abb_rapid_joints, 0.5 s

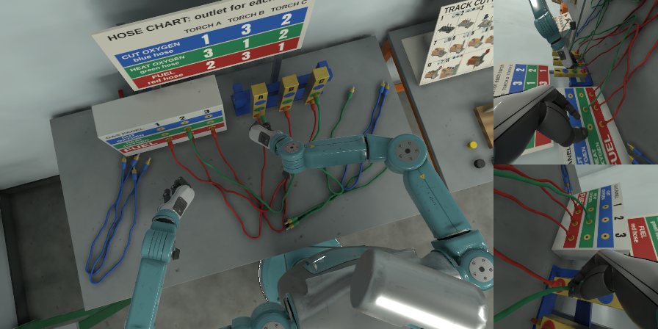R joints 92 -2 -103 77 37 -60 29, 580 90 141, 53 -34 -78, 54 84 0, 0, tips 9 42 125, 18 51 126, 6 45 63. L joints 98 98 -87 126 86 -43 -45, 447 402 256, 57 30 -77, -47 88 0, 10, tips 15 -29 124, 15 -64 126, 7 -43 74. Torso joints 349. Base. Camera 268 243 1274, 18 -5 -98, -27 -96 0
T_ROB_R: MoveAbsJ [92.4,-2.3,-102.7,76.5,37.5,-59.6,29.0], vmax, fine, tool0;
T_ROB_R: g_MoveTo 0.0;
T_ROB_R: Set_thumb [9.0,41.7,124.7];
T_ROB_R: Set_index [17.7,51.2,125.6];
T_ROB_R: Set_middle [6.5,45.0,62.8];
T_ROB_L: MoveAbsJ [98.3,98.2,-87.0,125.7,85.8,-43.0,-45.2], vmax, fine, tool0;
T_ROB_L: g_MoveTo 9.9;
T_ROB_L: Set_thumb [15.0,-28.8,124.0];
T_ROB_L: Set_index [15.0,-64.2,125.6];
T_ROB_L: Set_middle [6.7,-43.3,73.6];
Set_torso [348.8];
Set_base [0.0,0.0,0.0];

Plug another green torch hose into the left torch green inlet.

T_ROB_R: MoveAbsJ [91.7,-1.7,-101.6,78.2,36.1,-61.3,29.2], vmax, fine, tool0;
T_ROB_R: Set_thumb [18.9,75.8,108.7];
T_ROB_R: Set_index [23.6,18.1,106.6];
T_ROB_R: Set_middle [6.5,45.0,62.9];
T_ROB_L: g_MoveTo 10.3;
T_ROB_L: Set_thumb [14.9,-28.7,124.1];
T_ROB_L: Set_index [14.9,-63.8,125.5];
T_ROB_L: Set_middle [6.6,-43.4,73.8];
